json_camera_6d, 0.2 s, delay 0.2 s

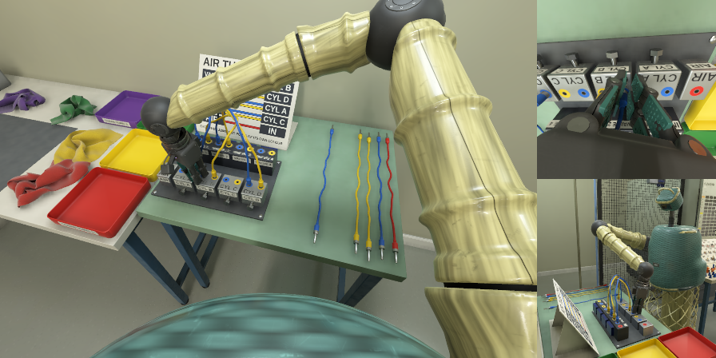R -212 -14 741, 10 54 84, -82 -43 37, 12. Camera 1451, 0 -65 -76
{"arm": {"position": [-0.212, -0.014, 0.741], "rotation": [-0.564, 0.724, -0.397, -0.820, -0.434, 0.373], "gripper": 0.012}}

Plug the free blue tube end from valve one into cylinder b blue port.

{"arm": {"position": [-0.212, -0.015, 0.739], "rotation": [-0.564, 0.724, -0.397, -0.820, -0.434, 0.373], "gripper": 0.027}}
